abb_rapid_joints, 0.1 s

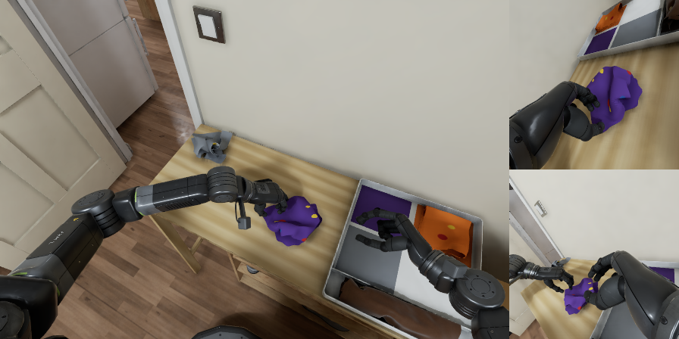R joints 68 63 -80 89 157 -35 -21, 516 -192 1001, -15 88 -46, 96 24 14, 25, tips 15 26 124, 24 67 125, 7 67 125, -10 41 66, -21 39 60. L joints 56 31 -63 96 51 -58 14, 522 44 876, 5 -5 -100, -73 68 -7, 29, tips 15 -25 125, 24 -69 125, 6 -69 125, -10 -41 65, -22 -39 59. Torso joints 311. Base. Camera 182 -123 1613, 50 31 -81, 47 -88 -5
T_ROB_R: MoveAbsJ [67.7,62.7,-79.8,88.7,157.1,-34.5,-20.7], vmax, fine, tool0;
T_ROB_R: g_MoveTo 25.4;
T_ROB_R: Set_thumb [15.4,26.5,124.4];
T_ROB_R: Set_index [23.8,66.6,125.1];
T_ROB_R: Set_middle [6.5,67.1,125.2];
T_ROB_R: Set_ring [-9.9,40.5,65.7];
T_ROB_R: Set_little [-21.4,38.9,59.7];
T_ROB_L: MoveAbsJ [55.8,30.5,-63.1,95.5,50.6,-58.5,14.4], vmax, fine, tool0;
T_ROB_L: g_MoveTo 29.3;
T_ROB_L: Set_thumb [15.0,-24.5,124.7];
T_ROB_L: Set_index [24.0,-68.9,125.4];
T_ROB_L: Set_middle [6.3,-68.8,125.1];
T_ROB_L: Set_ring [-9.9,-41.0,65.1];
T_ROB_L: Set_little [-21.5,-38.9,59.4];
Set_torso [311.5];
Set_base [0.0,0.0,0.0];

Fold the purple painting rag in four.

T_ROB_R: g_MoveTo 25.1;
T_ROB_R: Set_thumb [15.4,26.6,124.4];
T_ROB_R: Set_index [24.4,66.1,126.0];
T_ROB_R: Set_middle [6.5,67.2,125.2];
T_ROB_R: Set_ring [-9.9,40.6,65.9];
T_ROB_R: Set_little [-20.9,39.0,59.1];
T_ROB_L: MoveAbsJ [55.7,30.6,-63.1,95.9,50.1,-58.4,14.7], vmax, fine, tool0;
T_ROB_L: g_MoveTo 29.5;
T_ROB_L: Set_thumb [14.9,-24.3,124.7];
T_ROB_L: Set_index [24.0,-69.1,125.4];
T_ROB_L: Set_middle [6.2,-69.0,125.1];
T_ROB_L: Set_ring [-9.9,-40.0,65.6];
T_ROB_L: Set_little [-20.9,-39.1,59.1];
